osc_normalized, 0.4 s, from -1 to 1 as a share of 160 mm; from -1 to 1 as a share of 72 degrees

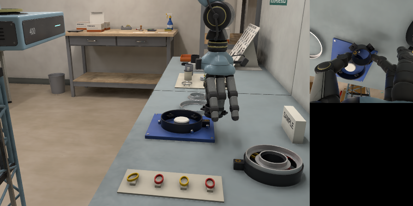R 677 75 99, 0 0 -100, 11 -99 0, 54, tips 0 -40 175, 30 106 171, 0 38 178, -30 106 171. Base. Camera 489 -826 413, 0 95 -32, 100 0 -1

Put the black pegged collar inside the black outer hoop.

[-0.431, 0.153, 0.000, 0.001, -0.001, -0.187, 0.48, 0.000, 0.000, 0.000, 0.000, -0.052, 0.027, 0.000, 0.000, 0.000, 0.000, -0.052, 0.027, 0.000, 0.000, 0.000]
